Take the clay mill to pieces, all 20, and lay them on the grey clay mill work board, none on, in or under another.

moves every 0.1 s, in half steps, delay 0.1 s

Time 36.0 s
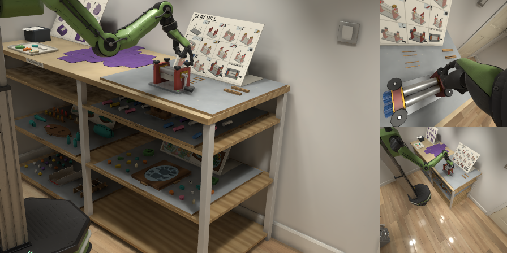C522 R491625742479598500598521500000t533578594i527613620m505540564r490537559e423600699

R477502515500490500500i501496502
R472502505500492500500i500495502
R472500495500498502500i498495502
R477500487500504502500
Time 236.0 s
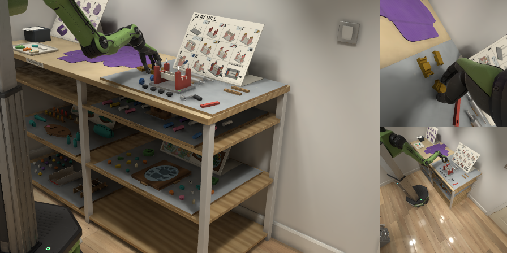C522 R460653805527595485550499586033t515523624i521572625m504571626r488570622e408606723

R500490500
R500472500500500498500
R500448500498502496500i500497500
R500422500498502496500i500495500
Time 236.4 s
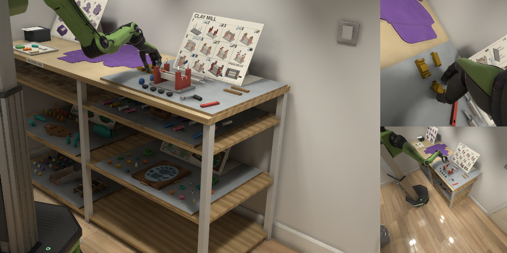C522 R460649805528595485550499586035t515523624i521576625m504571626r488571622e408606723

R498404500500502494500
R494400496504500490500t500501500
R487410485513494485500i500499500
R476430467527486477500
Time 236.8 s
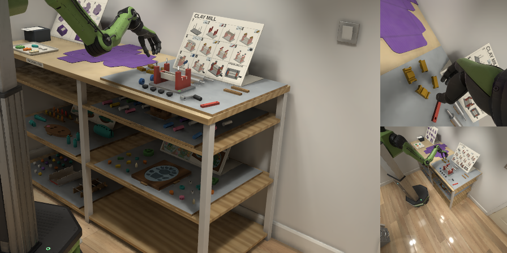C522 R459630805533593486551494586032t515523624i521571625m504571626r488571622e412604722

R470452457535478474500
R468472457533474478500
R475486471521478487500
R485498489510488494500
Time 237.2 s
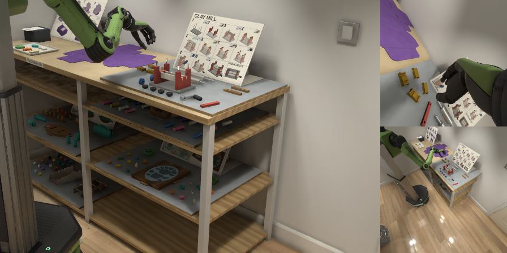C522 R454620798548587513534468589032t515524624i521570625m504571626r488571622e416604701

R496502500
hold
hold
hold
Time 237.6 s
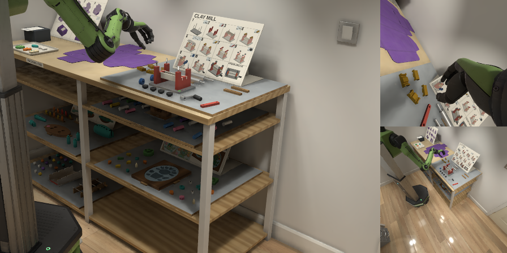C522 R453620797549586517530466589032t515524624i521570625m504571626r488571622e418602695

hold
hold
hold
R500500498 B500500496
B501500484
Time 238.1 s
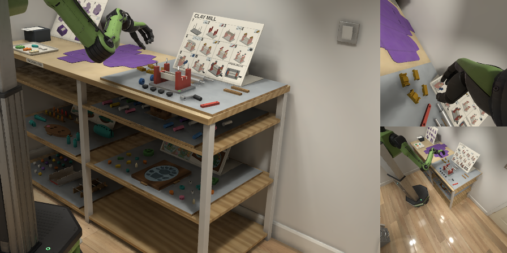C522 R453620797549586517530466589032t515524624i521570625m504571626r488571622e418603695

B503500466
B505500449
R502502498 B506500438
B506500432
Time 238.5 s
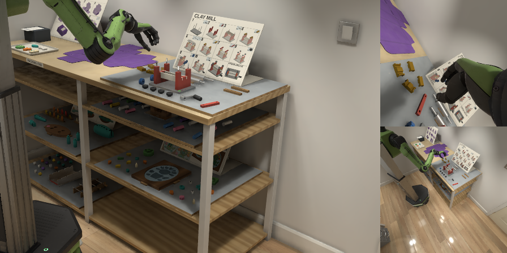C522 R461620786550586512538466586032t515524624i521570625m504571626r488571622e418602688

R500500498 B506500431
B506500435
B505500445
B503500460
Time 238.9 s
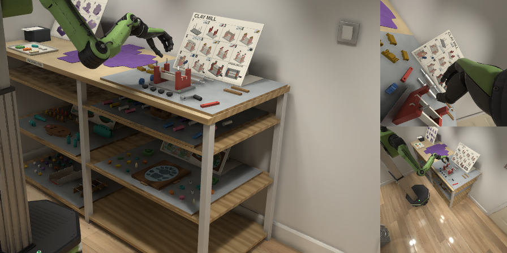C522 R477620759551586502554466577032t515524624i521570625m504571626r488571622e415602671

B502500478
R498498502
R498498504
hold
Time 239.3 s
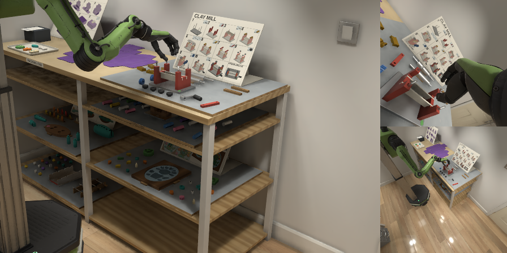C522 R482620747551586498560465572032t515524624i521570625m504571626r488571622e413602664

hold
hold
R500518500502498502500t500504500i500496500m500495500r500496500
R500538502502498504500t500505500m500494499r500495500
